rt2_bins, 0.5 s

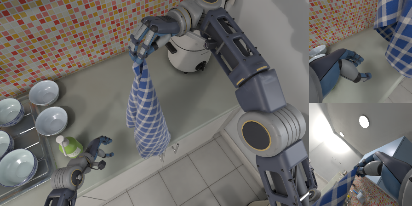R 771 -10 1437, -23 82 -53, -1 54 84, 0, tips 11 38 105, 18 40 105, 3 41 105, -10 39 103. L 784 153 986, -12 -57 -81, -98 22 -1, 40, tips 12 -13 104, 18 -65 105, 4 -65 105, -11 -66 102. Camera 503 102 1759, 42 -23 -88, -49 -87 0

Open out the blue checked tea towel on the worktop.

0 128 128 128 128 128 128 255 128 128 128 128 128 128 128 128 128 128 128 128 128 128 128 128 128 128 130 128 128 128 128 128 128 128 128 128 128 128 128
